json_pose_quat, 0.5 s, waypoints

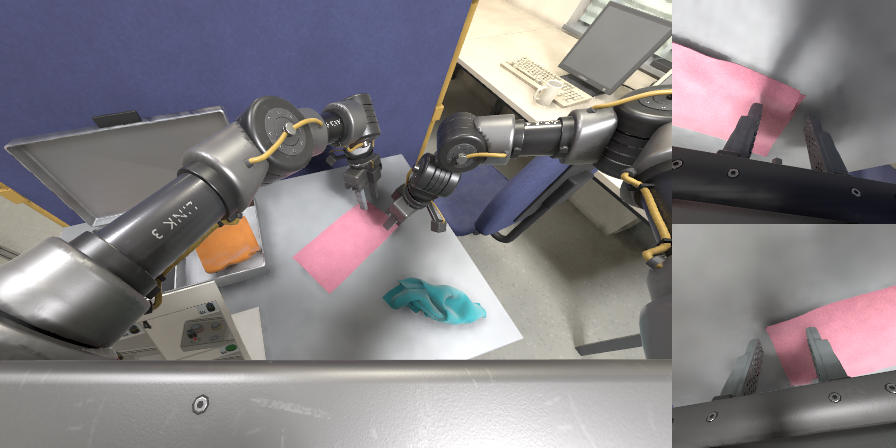R 514 -161 30, 16 18 -97, -67 74 3, 47. L 586 -96 29, -22 -24 -95, 80 -60 -3, 46. Base. Head 0 56. Camera 121 -1 597, 56 0 -83, 0 -100 0
{"right": {"position": [0.514, -0.161, 0.030], "rotation": [0.107, -0.354, 0.927, 0.058], "gripper": 0.047}, "left": {"position": [0.586, -0.096, 0.029], "rotation": [0.061, 0.881, 0.444, -0.153], "gripper": 0.046}, "base": [0.000, 0.000, 0.000], "head": [-0.002, 0.981]}

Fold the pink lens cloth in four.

{"right": {"position": [0.516, -0.160, 0.016], "rotation": [0.102, -0.352, 0.928, 0.069], "gripper": 0.046}, "left": {"position": [0.587, -0.095, 0.015], "rotation": [0.058, 0.859, 0.481, -0.164], "gripper": 0.050}}
